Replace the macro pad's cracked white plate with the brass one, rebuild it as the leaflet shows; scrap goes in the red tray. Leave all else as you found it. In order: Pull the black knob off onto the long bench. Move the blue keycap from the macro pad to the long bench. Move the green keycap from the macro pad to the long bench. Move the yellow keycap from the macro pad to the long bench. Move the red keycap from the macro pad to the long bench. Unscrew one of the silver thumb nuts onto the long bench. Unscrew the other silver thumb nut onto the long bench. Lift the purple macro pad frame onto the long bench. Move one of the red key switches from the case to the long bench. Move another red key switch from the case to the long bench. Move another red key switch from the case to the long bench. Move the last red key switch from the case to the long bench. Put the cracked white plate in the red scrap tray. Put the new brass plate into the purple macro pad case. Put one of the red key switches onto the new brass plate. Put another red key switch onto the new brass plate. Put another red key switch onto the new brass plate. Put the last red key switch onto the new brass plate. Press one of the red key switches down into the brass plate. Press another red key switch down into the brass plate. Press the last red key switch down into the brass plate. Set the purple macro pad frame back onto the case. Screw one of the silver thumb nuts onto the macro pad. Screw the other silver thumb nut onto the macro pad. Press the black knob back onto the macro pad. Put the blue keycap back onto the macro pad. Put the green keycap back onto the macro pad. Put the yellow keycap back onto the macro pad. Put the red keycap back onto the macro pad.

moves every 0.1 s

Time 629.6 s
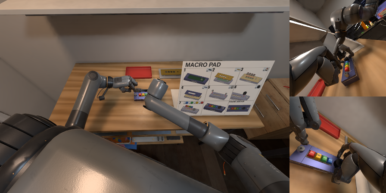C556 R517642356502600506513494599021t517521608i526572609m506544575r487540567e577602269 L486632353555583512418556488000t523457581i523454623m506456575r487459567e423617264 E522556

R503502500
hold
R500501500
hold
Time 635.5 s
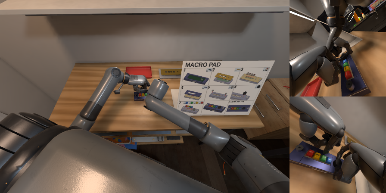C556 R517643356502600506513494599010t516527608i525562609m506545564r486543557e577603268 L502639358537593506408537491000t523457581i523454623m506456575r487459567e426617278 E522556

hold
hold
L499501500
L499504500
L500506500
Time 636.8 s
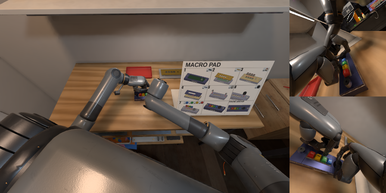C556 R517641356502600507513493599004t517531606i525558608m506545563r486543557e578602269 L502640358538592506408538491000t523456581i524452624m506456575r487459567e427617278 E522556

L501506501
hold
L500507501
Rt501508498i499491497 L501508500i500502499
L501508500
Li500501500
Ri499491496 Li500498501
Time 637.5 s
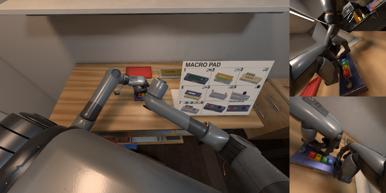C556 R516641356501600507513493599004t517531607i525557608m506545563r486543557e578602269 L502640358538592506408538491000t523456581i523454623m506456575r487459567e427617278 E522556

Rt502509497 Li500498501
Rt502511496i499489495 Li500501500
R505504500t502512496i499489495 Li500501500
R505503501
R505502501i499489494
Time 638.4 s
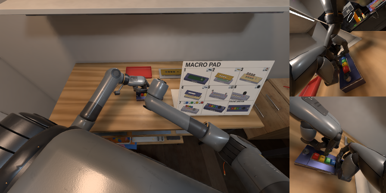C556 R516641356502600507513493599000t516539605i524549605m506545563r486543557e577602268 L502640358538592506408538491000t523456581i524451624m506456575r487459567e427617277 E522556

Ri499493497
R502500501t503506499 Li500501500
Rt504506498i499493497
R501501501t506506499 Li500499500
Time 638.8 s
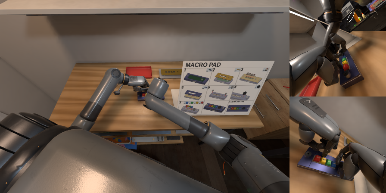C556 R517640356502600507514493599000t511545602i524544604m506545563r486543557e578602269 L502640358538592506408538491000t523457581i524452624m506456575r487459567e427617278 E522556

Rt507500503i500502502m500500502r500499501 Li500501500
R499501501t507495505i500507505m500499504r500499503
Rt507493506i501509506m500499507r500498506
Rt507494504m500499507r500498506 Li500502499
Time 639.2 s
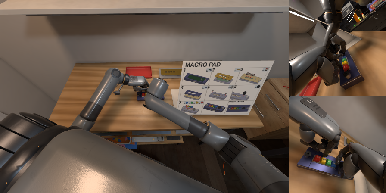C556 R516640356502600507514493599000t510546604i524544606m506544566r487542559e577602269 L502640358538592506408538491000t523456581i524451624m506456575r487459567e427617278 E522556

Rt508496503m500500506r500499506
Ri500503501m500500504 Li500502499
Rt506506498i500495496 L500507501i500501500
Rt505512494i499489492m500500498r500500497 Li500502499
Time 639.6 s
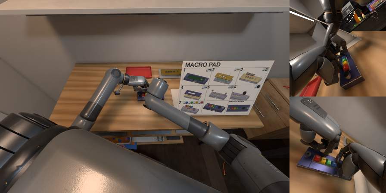C556 R516640356502600507514493599000t515541607i524551610m506544573r487541565e577602269 L502640358538592506408538491000t523456581i523453624m506456575r487459567e426617278 E522556

Rm500500497r500500497 Li500501500
Rt505504498i500495497m500500497r500500497
Rt507495503i500504502m500500498r500501498 L500508500i500499500
Rt507494504m500499502r500500501
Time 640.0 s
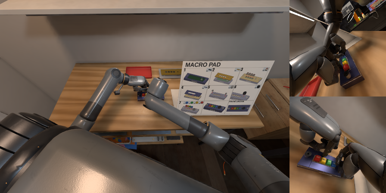C556 R516640356502600507514493599000t511548604i524544606m506544570r487541562e577602269 L502640358537593506408538491000t523456581i524451624m506456575r487459567e426617278 E522556

Rm500500503r500500503 Li500502499
Rm500500504r500499504
Rt508501501i500498499 L502506500
Rt507509496i500491494m500500499r500500499 Li500501500
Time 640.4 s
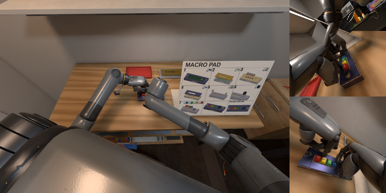C556 R516640356502600507514493599000t513542607i524552610m506544573r487540565e577602269 L501640358537593506408538491000t523457581i524451624m506456575r487459567e426617278 E522556

Rm500500497r500500497 Li500502499
Rt506509496i499491494
R501499501t507504498i500496496m500500499r500500499 L501507501
R500496500t508499502i500501500m500500503r500500502 Li500501500
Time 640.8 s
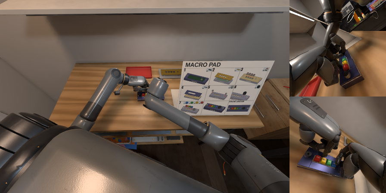C556 R516640356502600507514493599000t510549604i524544606m506544570r487540563e577602269 L502640358537593506408538491000t523457581i524451624m506456575r487459567e426617278 E522556

R501494501t507490504i501510503m500499505r500500504 Li500501500
R502492502t507494504i501508504
R504493502499500500500t507491503i501510503m500500504 Li500503499
R505494501t507498502i500503502
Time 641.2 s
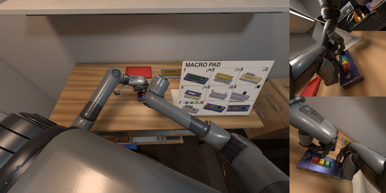C556 R517637356502600506514493599000t512542607i524552609m506543574r487540566e578602270 L502640358538593506408538491000t523456581i524451624m506456575r487459567e426617278 E522556

R506495501t505494500i500505500
R507495501t502498500i500501500
R507496502t501493500i501506500
R506497502t500498500i500502500
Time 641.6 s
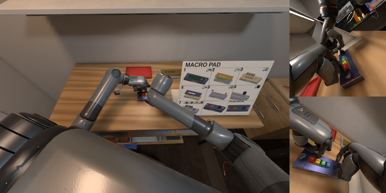C556 R520634356502600506514494599000t517537608i525556609m506544575r487540567e580601269 L502640358537593506408538491000t523456581i524452624m506456575r487459567e427617278 E522556

R504498501t500493500i500506500
R502498501t500490501i501510500
Rt500485500i501515500
Rt500484500i501516500
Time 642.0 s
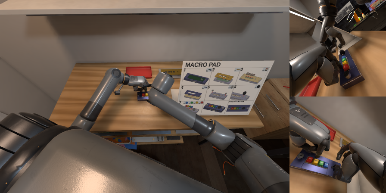C556 R521633356502600506514494599008t517529608i525564609m506544575r487540567e580601269 L502640358537593506408538491000t523456581i524452624m506456575r487459567e427617278 E522556

hold
hold
L501508500
R501501501 L501507500
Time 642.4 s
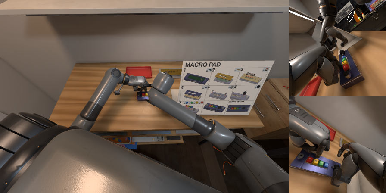C556 R521633356502600506514494599028t517516608i527577609m506544575r487540567e580601269 L502640358538592506408538491000t523456581i524451624m506456575r487459567e426617278 E522556

hold
R502502502
hold
hold
hold
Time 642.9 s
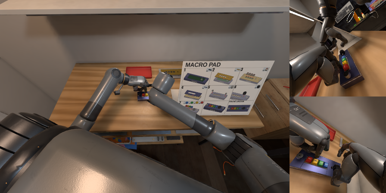C556 R521634357502600506514494599028t517516608i527577609m506544575r487540567e580601269 L502640358537593506408538491000t523456581i524452624m506456575r487459567e426617278 E522556

R502502501500499501500
R504504501500498503500
R507507501500497505500t501503500i500497500m500500499r500500499 L501508500
R509509500500495506500t500502500i500498500m500499500r500500501
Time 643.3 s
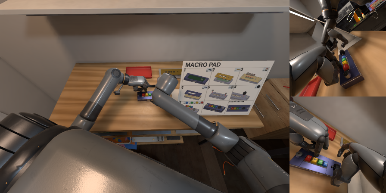C556 R523635357497600506510494599027t517517608i527576609m506544575r487540566e582602267 L502640358538592506408538491000t523456581i524451624m506456575r487459567e426617278 E522556

R509510500500495507500m500500499r500500499
R508510500499495507500t500503499i500497499m500500497r500500498 L501507500
R507510501500497505500t500500499i500499500m500501500r500500501
R505510501500498503500t500502499i500497499m500500499r500500499
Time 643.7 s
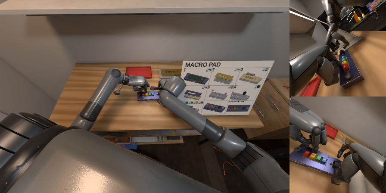C556 R525640356488599505505495600024t517519607i526574609m506544573r487540566e587603262 L502640358537593506408538491000t523457581i524452624m506456575r487459567e426617278 E522556

R502509501t500501500i500499500m500500502r500500502
R501508501r500501500
R500507501t500503500i500497500m500500498r500500498
R500506501t500500501i500500501m500500501r500500501
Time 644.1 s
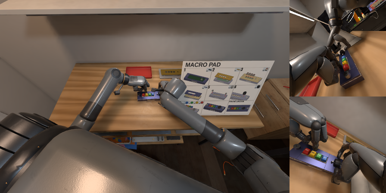C556 R526642356487599505504495600021t517520607i526572608m506544574r487541566e587604261 L502640358537593506408538491000t523456581i524452624m506456575r487459567e426617278 E522556

Rt500502500i500498500m500500499r500500499 Li500501500
Rt500500501i500501500m500500502r500500502
hold
Rt500499500
Rt500502500i500497501 Li500502499
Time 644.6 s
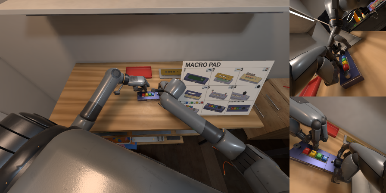C556 R526643356487599505504495600020t517521608i526572609m506544575r487540567e587604261 L502640358538593506408538491000t523457581i524451625m506456575r487459567e426617278 E522556

Rt500508499i499492500
Rt500507500i500496500
Rt500503499i500498499m500500499r500500498 Li500502499
Rt500497500i500498500m500499500r500500499
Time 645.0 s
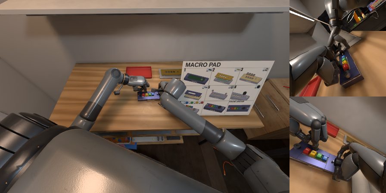C556 R526643356487599505504495600012t517527608i526567609m506544575r487540567e587604261 L501640358537593506408538491000t523457581i524451624m506456575r487459567e426617278 E522556

Rt500502500i500495500 Li500502499
Rt500502500m500500501r500500501
Ri500495500
Rt500504500i500500499
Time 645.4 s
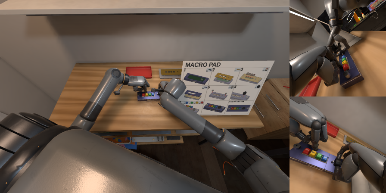C556 R526643356487599505504495600010t517527608i525563609m506544575r487540567e587604261 L501640358537593506408538491000t523457581i523453624m506456575r487459567e426617278 E522556

R501501501i500501500 L502508501i500499500
Rt500504500 L502507500
Li500502499
Rt501501499i500497499m500500499r500500499
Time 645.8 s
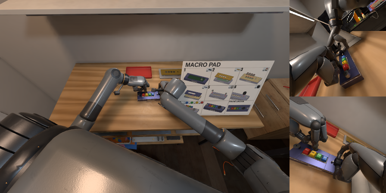C556 R526642356487599505504495600009t517529608i526566609m506544575r487541567e587604261 L501640358538592506408538491000t523457581i524451624m506456575r487459567e426617278 E522556

Rt501502498i500495498m500500497r500500497 Li500501500
Li500502499
Rm500500497r500500497
Rm500500497r500500497
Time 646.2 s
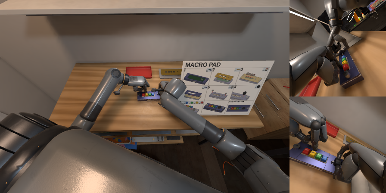C556 R526642356487599505504495600008t517529607i525563608m506544572r487541564e587604261 L501640358538592506408538491000t523457581i524452624m506456575r487459567e426617278 E522556

Rm500500497r500500497
Rm500500497r500500497
Rt501503500i500497499m500500497r500500497
Rm500500497r500501498 Li500501500
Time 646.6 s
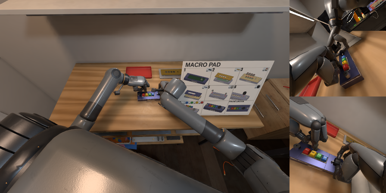C556 R526642356487599505504495600008t517529607i525563608m506544569r487541560e587604261 L502640358537593506408538491000t523457581i524452624m506456575r487459567e426617278 E522556

Rm500500497r500501498 L501508501i500501500
R500500501r500501499
R500498501m500501498r500501499
R500495502t500503499e503496503 L501507500i500502499
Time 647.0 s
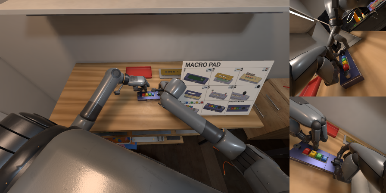C556 R526642356487599505504495600008t517529607i525563608m506544566r487542558e587604261 L502640358537593506408538491000t523456581i524451624m506456575r487459567e426617278 E522556

R500493502
R501492501
R501492501 Li500502499
R501494502 Li500499500
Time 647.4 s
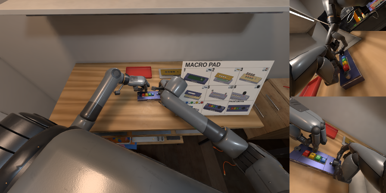C556 R526639356487599505504495600009t517529607i525564609m506545565r487542558e588602262 L502640358537593506408538491000t523456581i523453624m506456575r487459567e426617278 E522556

R500495502t501501500i500499500m500499510r500498509 Li500498501
R500496501t501503499i500497499m500499508r500498507 Li500500501
R500497501t501503499i500498499m500499503r500499503
Rt500499501i500501501m500500503r500500503
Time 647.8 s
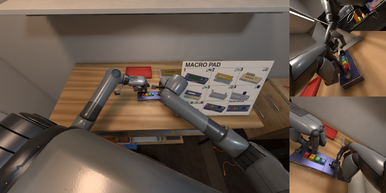C556 R526637356487599505504495600005t518531607i525561608m506544572r487540565e588602263 L502640358537593506408538491000t523456581i524452624m506456575r487459567e426617278 E522556

R500502501t500501500i500499500m500500502r500500501
R500502501t500502500i500498500m500500499r500500499 Li500501500
Ri500496499
Rr500500497
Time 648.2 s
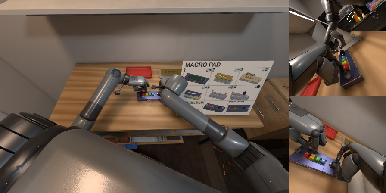C556 R526637356487599505504495600001t518533607i525559608m506544571r487540564e588602263 L502640358537593506408538491000t523456580i524452624m506456575r487459567e426617278 E522556

Rt500502500i500498500m500500497r500500497
Rt499494501i500506501m500500504r500500504
R500502500t499494501
R500504500t499495501
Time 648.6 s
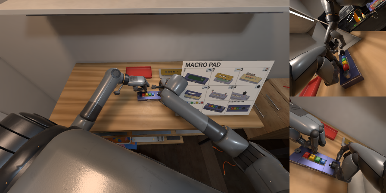C556 R526637356487599505504495600003t517532607i525560608m506543572r487540564e588602262 L501640358538592506408538491000t523456581i524451624m506456575r487459567e426617278 E522556

R499506500t500493501i501507501
R499507501t500492502i501508501
R499510502t500493501 L501506501
R500511502t500496500
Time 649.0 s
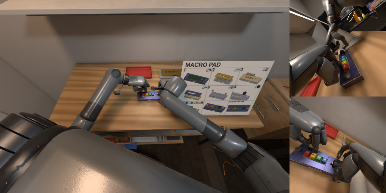C556 R525640356487599505504495600018t517523609i526570609m506544575r487540567e587603262 L502640358537593506408538491000t523457581i524451624m506456575r487459567e426617278 E522556

R501510501t500499499 L501507500
R501508501
R500506501
R500504501
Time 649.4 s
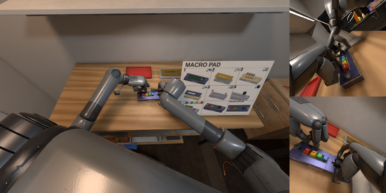C556 R525643356487599505504495600019t517522608i526571609m506544575r487540567e587603261 L502640358537593506408538491000t523456581i524451624m506456575r487459567e426617278 E522556

hold
hold
hold
hold
Rt500504500i499496500
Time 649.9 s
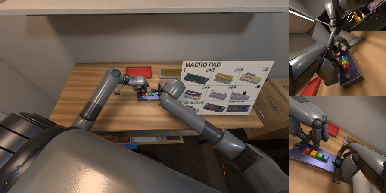C556 R525644356487599505504495600019t517522608i526571609m506544575r487540567e587604261 L502640358537593506408538491000t523456581i524451624m506456575r487459567e426617278 E522556

Rt500505500i499495500
Ri499494500
Ri499494500
L501508501
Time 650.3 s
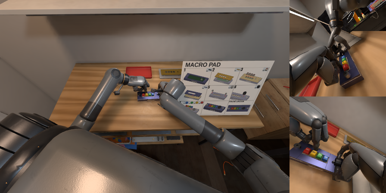C556 R525644356487599505504495600011t517526608i526564610m506544575r487540567e587604261 L501640358538592506408538491000t523456581i524451624m506456575r487459567e426617278 E522556

Rt500501500 L501507501
Rt500503499
Ri500499499
Rt501501499i500498498
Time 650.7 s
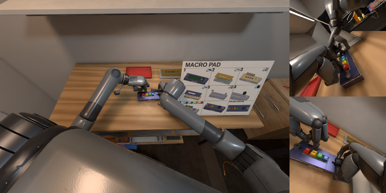C556 R525643356487599505504495600010t517527608i525564610m506544575r487540567e587604261 L501640358538592506408538491000t523456581i524451624m506456575r487459567e426617278 E522556

Ri500499499
Ri500498499 L501507500
Rt501503499i500496499m500500498r500500498
Rm500500497r500500497
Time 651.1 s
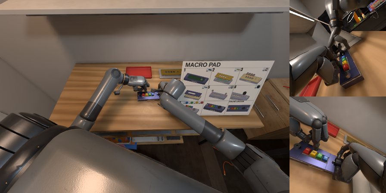C556 R525643356487599505504495600009t518527607i525562609m506544574r487541566e587604261 L502640358538592506408538491000t523456581i524452624m506456575r487459567e426617278 E522556

Rt500503499
Rm500500497r500500497
Rt500503500m500500497r500500497
Rm500500497
